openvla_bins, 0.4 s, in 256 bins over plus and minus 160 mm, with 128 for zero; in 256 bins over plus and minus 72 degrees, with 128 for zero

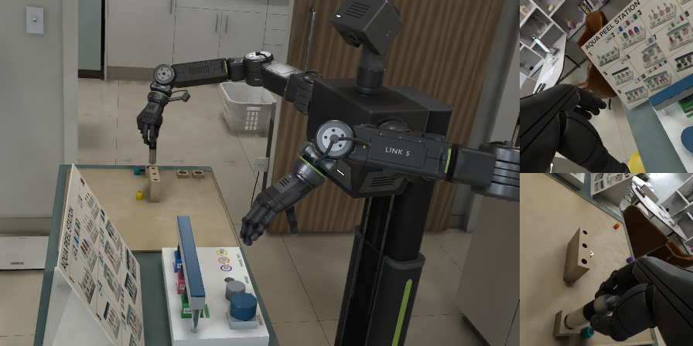R -329 -98 1962, -11 91 39, -30 35 -89, 14, tips 12 25 104, 21 53 105, 5 51 105, -9 35 48, -18 35 43. L 18 106 1153, -11 91 39, 91 -7 41, 81, tips 13 10 103, 18 -89 104, 3 -90 105, -11 -90 102, -24 -88 86. Base. Camera 836, 11 -91 -39

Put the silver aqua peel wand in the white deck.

142 134 109 129 124 126 2 127 128 129 128 128 128 128 128 128 128 128 128 128 128 128 128 128 128 128 128 128 255 128 128 128 128 128 128 128 128 128 128 128 128 128 128 128 128 128 128
